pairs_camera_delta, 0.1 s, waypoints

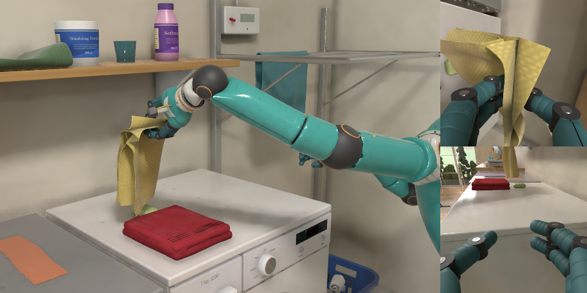R 290 51 1521, -82 29 -49, -56 -26 79, 39, tips 0 -28 145, 12 28 146, -12 28 147. L -164 -48 1105, -61 34 71, -36 -92 13, 0, tips 0 10 147, 12 -7 148, -12 -8 148. Camera 1317, 0 -97 -23

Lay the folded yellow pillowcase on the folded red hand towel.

R: position x=+0 y=+1 z=+1 rotation rx=+0.0 ry=+0.0 rz=-0.2 grip=-1 thumb thumb_x=+0 thumb_y=+0 thumb_z=+0 index index_x=+0 index_y=-1 index_z=+0 middle middle_x=+0 middle_y=-1 middle_z=+0 | L: position x=+12 y=+11 z=-7 rotation rx=-1.9 ry=+0.6 rz=-1.4 grip=-1 thumb thumb_x=+0 thumb_y=-17 thumb_z=-9 index index_x=+0 index_y=+15 index_z=-7 middle middle_x=+0 middle_y=+13 middle_z=-7
